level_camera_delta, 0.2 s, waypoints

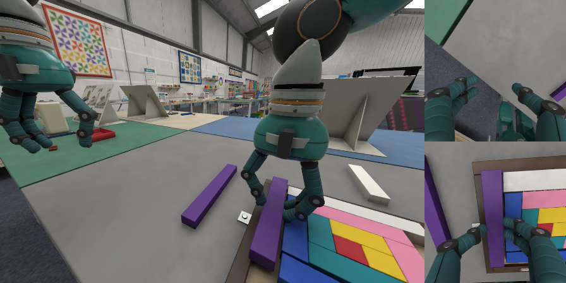R 104 173 188, 0 100 0, 86 0 -51, 25, tips 0 -22 145, 12 20 147, -12 20 147. L -280 86 248, 0 100 0, 99 0 15, 57, tips 0 38 145, 12 -36 147, -12 -37 147. Base. Camera 217, 0 33 94, 100 0 0

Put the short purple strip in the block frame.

R502500499500500500485t500511496i500491498m500492498 L500500500500500500501t500500500i500500500m500500500 B500500500
